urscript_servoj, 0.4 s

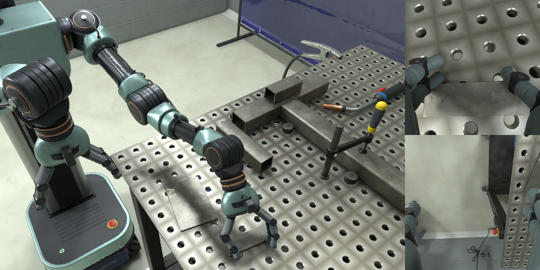R joints 109 -24 2 8 -109 -65, 622 19 234, 0 0 -100, 0 100 0, 126, tips 0 -75 146, 12 74 147, -12 74 147. L joints 62 9 41 17 -62 65, 836 308 20, 67 -10 -73, -25 -96 -9, 71, tips 0 45 146, 12 -43 147, -12 -43 146. Torso joints 600. Camera 1102 -10 763, -60 40 -69, 56 83 -1
servoj([1.9035, -0.4127, 0.0354, 0.1387, -1.9090, -1.1310]) # right
rq_move(0) # right
set_thumb([0.000, -0.075, 0.146]) # right
set_index([0.012, 0.074, 0.147]) # right
set_middle([-0.012, 0.074, 0.147]) # right
servoj([1.0858, 0.1627, 0.7180, 0.2881, -1.0839, 1.1304]) # left
rq_move(112) # left
set_thumb([0.000, 0.045, 0.146]) # left
set_index([0.012, -0.043, 0.147]) # left
set_middle([-0.012, -0.043, 0.146]) # left
set_torso([0.600])

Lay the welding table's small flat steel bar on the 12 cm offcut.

servoj([1.8997, -0.4132, 0.0424, 0.1372, -1.9124, -1.1303]) # right
servoj([1.0952, 0.1939, 0.7008, 0.3987, -1.1281, 0.9767]) # left
rq_move(111) # left
